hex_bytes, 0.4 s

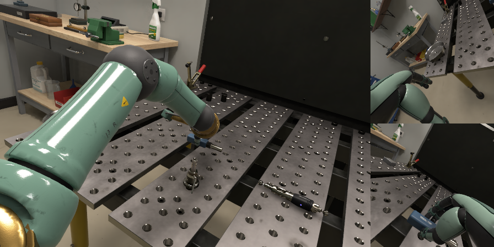R 87 340 609, -7 92 37, 53 -28 80, 15, tips 12 24 104, 20 52 106, 5 52 105. L -306 271 344, 0 100 0, 20 0 -98, 81, tips 13 10 103, 18 -89 104, 3 -89 105. Camera 395, 6 44 90, 99 -13 0

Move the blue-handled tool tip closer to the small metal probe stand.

6057BF8978087FB7F5FCC8008008008008008008008008008058077FE800800800000800800800800800800800800800
